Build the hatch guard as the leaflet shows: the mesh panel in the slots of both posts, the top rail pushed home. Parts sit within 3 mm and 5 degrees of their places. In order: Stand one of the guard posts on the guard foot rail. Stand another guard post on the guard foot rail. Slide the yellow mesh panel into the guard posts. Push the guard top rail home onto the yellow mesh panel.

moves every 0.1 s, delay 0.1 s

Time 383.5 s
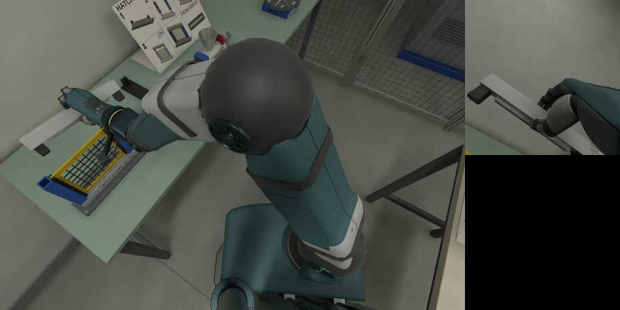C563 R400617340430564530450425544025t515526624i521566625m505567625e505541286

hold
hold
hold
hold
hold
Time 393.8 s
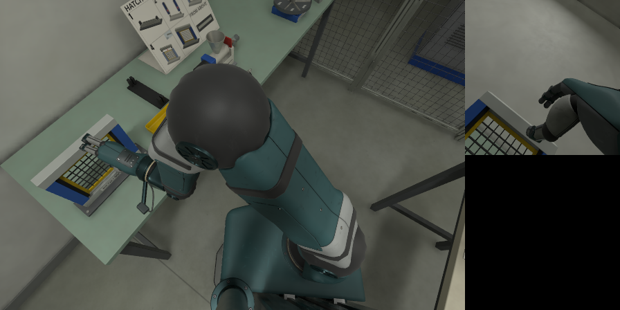C563 R414631316421552533454415524053t515513624i521580625m504581625e496546283

hold
hold
R500500501
hold
hold
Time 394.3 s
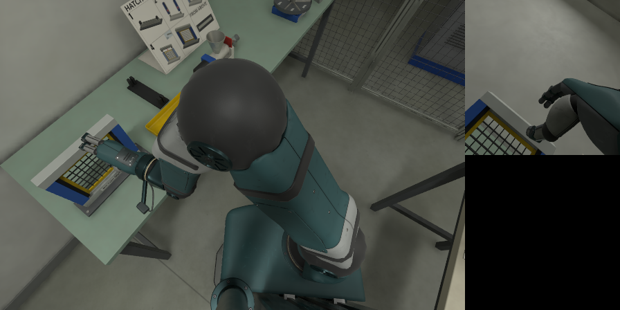C563 R414630316423554533452416525053t515513624i521580625m504581625e499543281

hold
hold
hold
hold
hold
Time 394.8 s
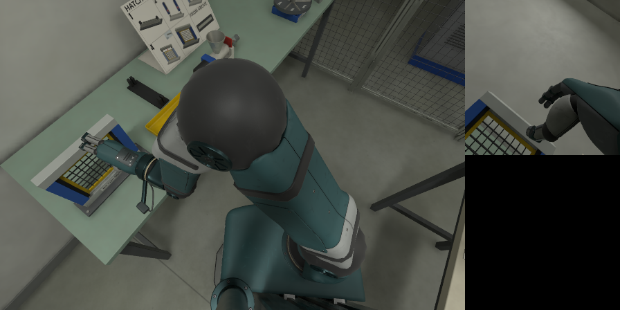C563 R414630316423554533452416525053t515513624i521580625m504581625e499543281

done
